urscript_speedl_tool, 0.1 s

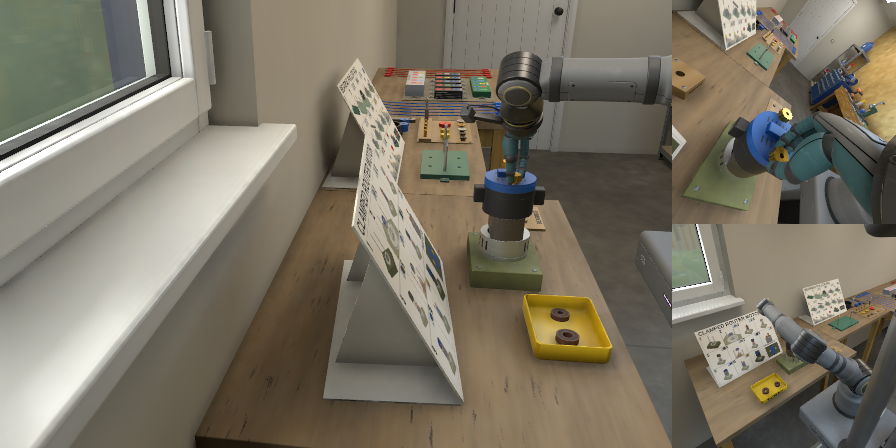R 305 371 1043, -1 100 1, 44 0 90, 17, tips 13 25 104, 18 54 105, 3 54 106. Base. Camera 575, 0 40 91, 100 1 0

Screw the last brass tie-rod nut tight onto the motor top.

speedl(in_tool([0.004, 0.002, -0.005, 0.00, 0.01, 0.10]), a=5)
rq_move(247)
set_thumb([0.000, 0.000, 0.000])
set_index([0.000, 0.000, 0.000])
set_middle([0.000, 0.000, 0.000])
set_base([0.000, 0.000, 0.00])
